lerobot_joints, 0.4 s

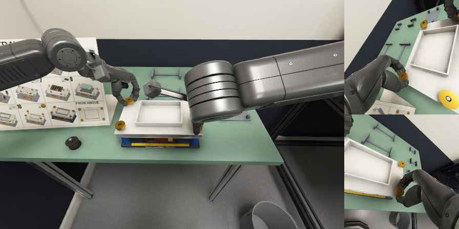R joints 130 26 -101 124 78 -92 113, 442 -67 103, 0 0 -100, 95 -30 0, 22, tips 13 28 124, 24 65 125, 6 66 126, -10 42 56, -22 41 51. L joints 119 50 -98 102 95 -57 12, 558 159 102, 0 0 -100, -75 66 0, 22, tips 19 -29 124, 23 -66 126, 5 -65 125, -10 -43 56, -22 -42 51. Torso joints 163. Base. Head 1 35. Camera 179 2 422, 69 1 -72, 1 -100 0
{"right_j1.pos": 129.6, "right_j2.pos": 26.2, "right_j3.pos": -100.6, "right_j4.pos": 124.1, "right_j5.pos": 78.4, "right_j6.pos": -92.5, "right_j7.pos": 113.4, "right_grip.pos": 23, "right_thumb_x.pos": 12.9, "right_thumb_y.pos": 27.8, "right_thumb_z.pos": 124.4, "right_index_x.pos": 24.0, "right_index_y.pos": 65.1, "right_index_z.pos": 125.5, "right_middle_x.pos": 5.7, "right_middle_y.pos": 65.6, "right_middle_z.pos": 125.5, "right_ring_x.pos": -9.7, "right_ring_y.pos": 42.2, "right_ring_z.pos": 56.3, "right_little_x.pos": -21.7, "right_little_y.pos": 41.3, "right_little_z.pos": 51.4, "left_j1.pos": 118.9, "left_j2.pos": 49.7, "left_j3.pos": -98.0, "left_j4.pos": 101.5, "left_j5.pos": 94.6, "left_j6.pos": -57.0, "left_j7.pos": 12.3, "left_grip.pos": 23, "left_thumb_x.pos": 18.6, "left_thumb_y.pos": -28.8, "left_thumb_z.pos": 124.4, "left_index_x.pos": 23.3, "left_index_y.pos": -66.2, "left_index_z.pos": 125.9, "left_middle_x.pos": 5.5, "left_middle_y.pos": -64.8, "left_middle_z.pos": 125.0, "left_ring_x.pos": -9.7, "left_ring_y.pos": -42.8, "left_ring_z.pos": 55.9, "left_little_x.pos": -21.9, "left_little_y.pos": -41.6, "left_little_z.pos": 50.7, "t1.pos": 162.8, "forward.pos": 0.0, "left.pos": 0.0, "turn_left.pos": 0.0, "pan.pos": 0.7, "tilt.pos": 34.9}

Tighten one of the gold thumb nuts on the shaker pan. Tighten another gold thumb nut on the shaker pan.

{"right_j1.pos": 135.8, "right_j2.pos": 10.7, "right_j3.pos": -109.5, "right_j4.pos": 107.1, "right_j5.pos": 102.1, "right_j6.pos": -102.9, "right_j7.pos": 149.6, "right_grip.pos": 7, "right_thumb_x.pos": 14.5, "right_thumb_y.pos": 32.4, "right_thumb_z.pos": 123.0, "right_index_x.pos": 23.6, "right_index_y.pos": 63.2, "right_index_z.pos": 125.2, "right_middle_x.pos": 6.1, "right_middle_y.pos": 61.5, "right_middle_z.pos": 124.3, "right_ring_x.pos": -10.6, "right_ring_y.pos": 43.4, "right_ring_z.pos": 56.2, "right_little_x.pos": -21.3, "right_little_y.pos": 41.3, "right_little_z.pos": 51.3, "left_j1.pos": 105.0, "left_j2.pos": 42.1, "left_j3.pos": -79.9, "left_j4.pos": 79.3, "left_j5.pos": 118.6, "left_j6.pos": -78.6, "left_j7.pos": -49.5, "left_grip.pos": 12, "left_thumb_x.pos": 13.3, "left_thumb_y.pos": -32.9, "left_thumb_z.pos": 123.0, "left_index_x.pos": 23.2, "left_index_y.pos": -63.6, "left_index_z.pos": 125.1, "left_middle_x.pos": 6.1, "left_middle_y.pos": -62.1, "left_middle_z.pos": 124.6, "left_ring_x.pos": -9.8, "left_ring_y.pos": -43.1, "left_ring_z.pos": 55.8, "left_little_x.pos": -21.2, "left_little_y.pos": -40.8, "left_little_z.pos": 51.4, "t1.pos": 162.4, "forward.pos": -0.1, "left.pos": 0.1, "turn_left.pos": 0.0, "pan.pos": 0.7, "tilt.pos": 34.9}
